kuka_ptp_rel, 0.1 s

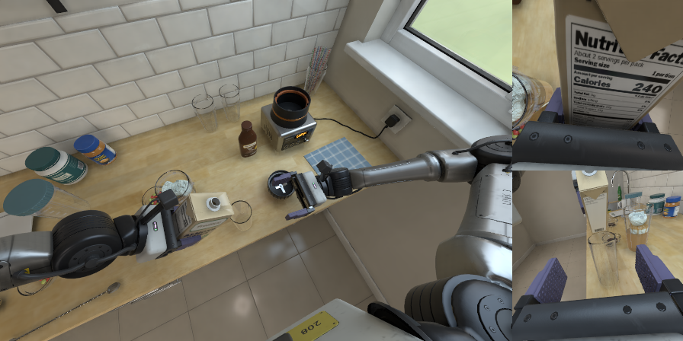R joints 74 73 -113 133 -155 -32 30, 322 -155 165, 10 99 6, 99 -10 0, 94. L joints 135 36 -146 140 -56 11 -32, 342 94 203, 0 -62 -78, -100 0 0, 60. Torso joints 481. Camera 218 -25 620, 42 -18 -89, -40 -91 0

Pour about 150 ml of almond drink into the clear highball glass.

R: PTP_REL {A1 0.37, A2 0.19, A3 0.01, A4 0.25, A5 -0.07, A6 0.15, A7 0.40}
L: PTP_REL {A1 0.25, A2 -2.21, A3 0.03, A4 -0.08, A5 -5.72, A6 0.55, A7 6.77}
L: GRIP(49.0)
SET_torso({t1 -2.4})
